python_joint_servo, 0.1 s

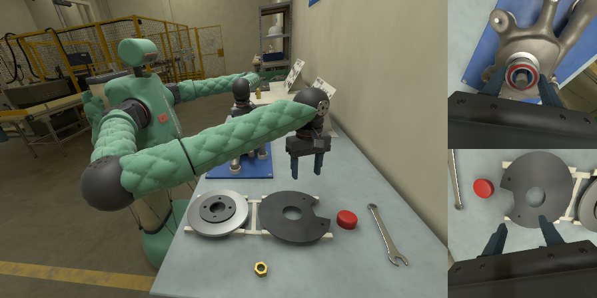R joints 92 58 -83 94 -90 98 -74, 820 -431 165, 1 -1 -100, -94 -34 0, 60. L joints 91 28 -84 121 93 -95 30, 586 -37 145, 1 0 -100, -89 -45 -1, 59. Torso joints 547. Base. Camera 729 -973 535, -24 86 -45, 97 21 -12
right.servo_j([1.600, 1.021, -1.451, 1.641, -1.566, 1.706, -1.298])
right.gripper.move(0.060)
left.servo_j([1.588, 0.490, -1.459, 2.113, 1.630, -1.665, 0.518])
left.gripper.move(0.059)
torso.move(0.547)
base.move(0.000, 0.000, 0.000)

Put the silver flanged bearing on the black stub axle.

left.servo_j([1.584, 0.489, -1.462, 2.114, 1.624, -1.662, 0.519])
left.gripper.move(0.049)
